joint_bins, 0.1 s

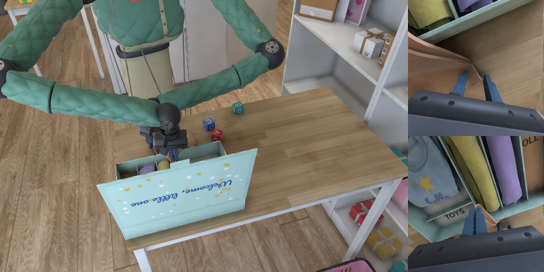R joints 80 40 -104 106 -100 73 88, 702 -135 107, -6 2 -100, -36 -93 0, 3. L joints 65 15 -101 105 65 -76 50, 535 -164 22, -8 -8 -99, -69 -72 11, 35. Torso joints 835. Base. Camera 1492 -335 962, -67 28 -68, 42 91 -4

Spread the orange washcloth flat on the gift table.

128 128 128 128 128 128 128 1 129 128 127 128 129 129 129 81 128 128 128 128
